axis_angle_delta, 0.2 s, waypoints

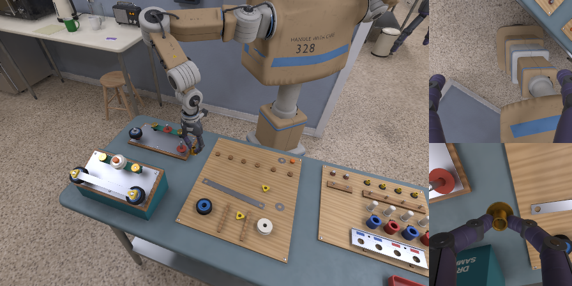R 155 -530 1006, 0 0 -100, 87 50 0, 12, tips 0 -15 146, 0 13 146. L 282 200 1342, 0 0 -100, 0 -100 0, 126, tips 0 75 146, 0 -74 147. Base. Camera 753 -684 1653, -65 26 -71, 37 93 0

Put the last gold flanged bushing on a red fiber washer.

right position: -3.6 -1.3 -0.1; rotation: 0.04 0.03 -1.00 3.1; gripper: 0.1; thumb: 0.0 1.1 -0.4; index: 0.0 -1.6 -0.7
left position: 0.0 0.0 0.0
base: 0.0 0.0 0.0
